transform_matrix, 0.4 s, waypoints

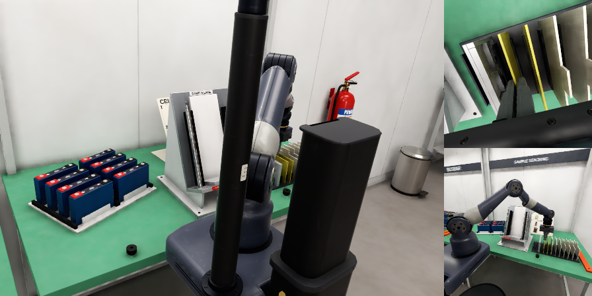R 416 -480 105, 0 0 -100, -2 -100 0, 2. Base. Camera -506 548 704, 71 -58 -40, -60 -80 8
matrix: 1.000 -0.022 -0.001 0.416 -0.022 -1.000 0.000 -0.480 -0.001 0.000 -1.000 0.105; gripper: 0.002
base: 0.000 0.000 0.000

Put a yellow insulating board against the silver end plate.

matrix: 0.981 -0.158 0.111 0.400 -0.169 -0.981 0.091 -0.455 0.094 -0.109 -0.990 0.221; gripper: 0.000
